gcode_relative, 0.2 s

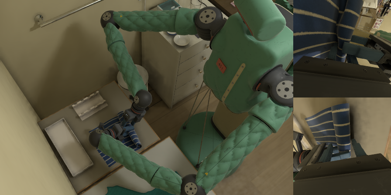R 616 -166 840, 48 0 -88, -88 -1 -48, 59. L 616 -140 830, -85 0 -53, -53 0 85, 28. Base. Camera 908 455 2224, -29 -44 -85, -84 55 0

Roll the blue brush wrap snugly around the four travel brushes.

T1 G91 G1 X2.5 Y-0.6 Z-5.0 A-0.2 B-0.4 C-0.1 S56.0
T2 G91 G1 X0.0 Y0.0 Z0.0 A0.0 B0.0 C0.0 S26.9
